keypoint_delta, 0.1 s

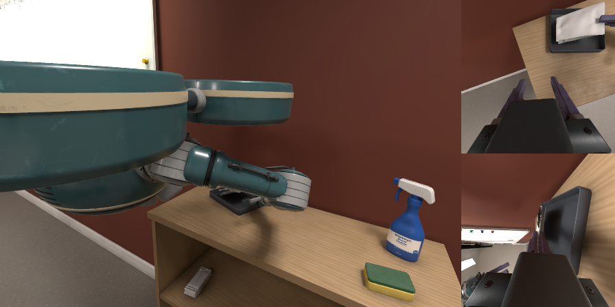R 76 382 860, -38 27 88, 17 96 -22, 2. L -200 308 894, 33 89 32, 69 0 -73, 53. Camera 459, 1 27 96, 100 -3 0

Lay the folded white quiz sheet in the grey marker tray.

R498503503507542490509531488 L500500500
